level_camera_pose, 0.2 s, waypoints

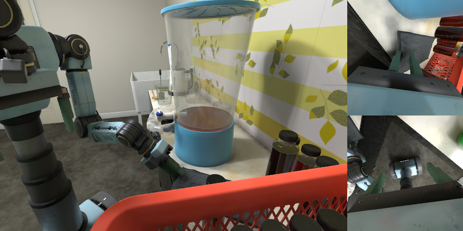R -263 164 291, 0 100 0, -55 0 -83, 110. L 3 415 470, 73 67 -16, 58 -72 -37, 24. Camera 1224, -1 40 92, 100 3 0
R434541323500600500445500417110 L501604368573567484558428463024

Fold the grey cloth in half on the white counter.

L498601369571569485560429462024
